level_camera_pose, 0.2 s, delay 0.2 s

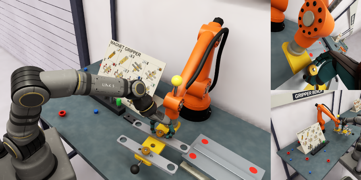R 105 615 559, -1 100 0, 96 1 -29, 43, tips 13 11 105, 18 67 105, 3 67 105. Base. Camera 782, 1 60 80, 100 -1 0
R526654390499600500596501471043t500500500i500500500m500500500 B500500500

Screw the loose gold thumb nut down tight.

R526654390499600500596501471029t500512499i500492499m501494499
